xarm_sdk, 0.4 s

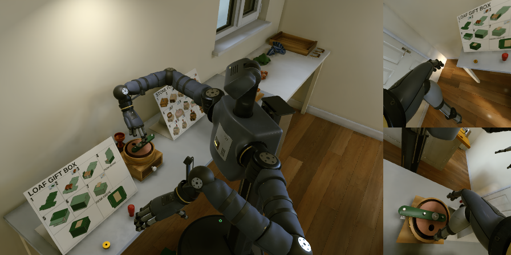R 412 -307 1008, -1 -3 -100, -34 94 -2, 96, tips 15 -12 123, 23 105 124, 6 106 125, -10 40 66, -21 39 59. L 455 284 1138, 0 0 -100, -98 18 0, 96, tips 15 28 114, 21 -121 114, 4 -122 115, -13 -122 112, -29 -118 91. Base. Camera 614 837 1954, -31 -73 -61, -94 34 7
right.set_servo_cartesian([412.5, -306.7, 1008.1, -178.9, -1.2, -160.4])
right.set_gripper_position(850)
right.move_thumb(14.9, -12.0, 122.9)
right.move_index(23.4, 105.4, 124.2)
right.move_middle(6.1, 106.3, 125.2)
right.move_ring(-10.0, 39.7, 66.4)
right.move_little(-21.2, 39.4, 59.4)
left.set_servo_cartesian([454.8, 284.0, 1138.1, -179.8, 0.0, -100.4])
left.set_gripper_position(850)
left.move_thumb(15.3, 27.6, 114.1)
left.move_index(20.7, -121.4, 114.2)
left.move_middle(4.2, -121.7, 115.4)
left.move_ring(-12.8, -121.7, 111.9)
left.move_little(-28.6, -118.0, 91.1)
base.move(0.0, 0.0, 0.0)

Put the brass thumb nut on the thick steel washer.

right.set_servo_cartesian([450.2, -236.6, 1021.5, -178.9, -1.2, -172.8])
right.set_gripper_position(533)
right.move_thumb(15.0, 13.5, 124.2)
right.move_index(23.3, 81.6, 125.3)
right.move_middle(6.0, 86.2, 125.2)
right.move_ring(-10.0, 39.8, 66.4)
right.move_little(-21.0, 39.3, 59.4)
left.move_thumb(15.2, 27.4, 114.2)
left.move_index(21.0, -121.6, 114.1)
left.move_middle(4.2, -121.6, 115.4)
left.move_ring(-12.9, -121.9, 111.8)
left.move_little(-28.5, -118.1, 91.9)
base.move(-0.2, 0.0, 0.0)
